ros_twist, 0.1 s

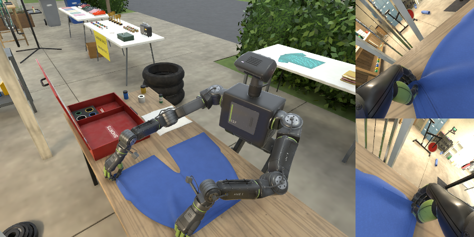R 713 -318 13, -3 1 -100, 98 -17 -3, 0, tips 18 49 116, 20 62 123, 4 64 122, -12 69 122, -28 71 109. L 675 113 12, -4 0 -100, -98 18 4, 0, tips 17 -49 116, 21 -62 122, 4 -64 122, -12 -69 122, -28 -71 109. Base. Camera 1023 402 890, -59 -56 -58, -69 72 0

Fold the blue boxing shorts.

right_twist: {linear: {x: -0.014, y: 0.000, z: -0.002}, angular: {x: 0.00, y: 0.00, z: 0.00}}
right_gripper: {position: 0.000}
right_thumb: {thumb_x: -0.006, thumb_y: -0.054, thumb_z: 0.032}
right_index: {index_x: 0.002, index_y: 0.023, index_z: 0.012}
right_middle: {middle_x: 0.000, middle_y: -0.003, middle_z: 0.013}
right_ring: {ring_x: 0.000, ring_y: -0.017, ring_z: 0.000}
right_little: {little_x: -0.001, little_y: -0.018, little_z: 0.000}
left_twist: {linear: {x: -0.016, y: 0.002, z: -0.008}, angular: {x: 0.00, y: 0.00, z: 0.00}}
left_gripper: {position: 0.000}
left_thumb: {thumb_x: -0.010, thumb_y: 0.047, thumb_z: 0.029}
left_index: {index_x: 0.003, index_y: -0.020, index_z: 0.010}
left_middle: {middle_x: 0.000, middle_y: 0.006, middle_z: 0.011}
left_ring: {ring_x: 0.000, ring_y: 0.013, ring_z: 0.000}
left_little: {little_x: 0.000, little_y: 0.013, little_z: 0.000}
cmd_vel: {linear: {x: 0.000, y: 0.000}, angular: {z: 0.00}}
